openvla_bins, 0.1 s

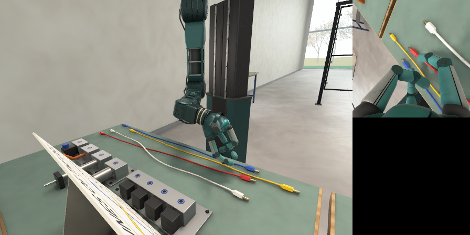R 194 129 589, 54 83 -9, -63 48 61, 37, tips 0 29 106, 22 13 152, -22 13 152. Base. Camera 387, -4 -95 -30

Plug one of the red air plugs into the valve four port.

128 129 128 128 128 128 63 128 128 128 128 128 128 128 128 128 128 128 128
